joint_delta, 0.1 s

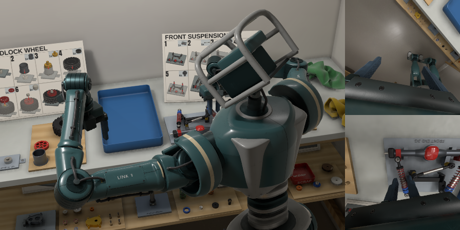R joints 73 51 -77 97 -101 91 59, 478 -260 67, 0 0 -100, 25 97 0, 24. L joints 128 78 -96 113 111 -115 39, 339 372 308, 0 0 -100, 0 -100 0, 110. Torso joints 405. Base. Camera -733 849 1213, 65 -49 -58, -61 -79 -3

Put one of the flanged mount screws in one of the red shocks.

R513530510528518517442500 L500500500501500500501500 B500500500
